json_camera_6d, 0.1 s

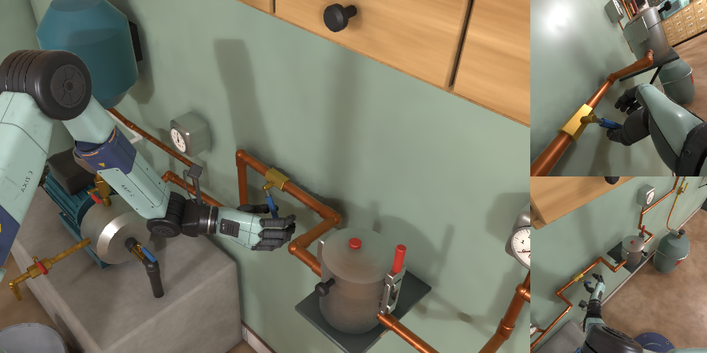R 35 81 1111, 79 -12 60, 59 38 -71, 43, tips 15 16 125, 21 74 125, 4 74 125, -12 75 122, -28 77 109. Camera 1572, -2 -76 -65
{"arm": {"position": [0.035, 0.081, 1.111], "rotation": [0.139, -0.918, -0.371, 0.591, 0.377, -0.713], "gripper": 0.043, "thumb": [0.015, 0.016, 0.125], "index": [0.021, 0.074, 0.125], "middle": [0.004, 0.074, 0.125], "ring": [-0.012, 0.075, 0.122], "little": [-0.028, 0.077, 0.109]}}

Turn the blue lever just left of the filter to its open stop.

{"arm": {"position": [0.049, 0.078, 1.087], "rotation": [0.061, -0.948, -0.312, 0.564, 0.291, -0.773], "gripper": 0.039, "thumb": [0.015, 0.020, 0.124], "index": [0.021, 0.074, 0.125], "middle": [0.004, 0.075, 0.126], "ring": [-0.012, 0.075, 0.122], "little": [-0.028, 0.077, 0.109]}}
